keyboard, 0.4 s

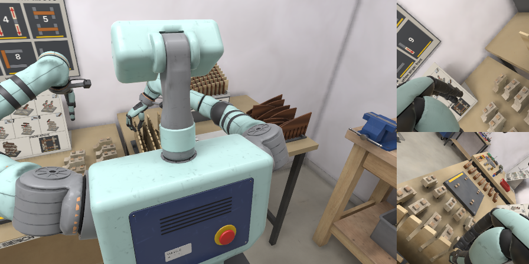R -229 530 874, 0 100 0, -92 0 -40, 0, tips 12 33 104, 14 46 104, 4 46 105. L -408 396 753, 0 100 0, 40 0 -92, 81, tips 13 10 103, 18 -89 104, 3 -89 105. Base. Camera 658, 2 52 85, 100 -4 0

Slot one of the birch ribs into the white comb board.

R> r10
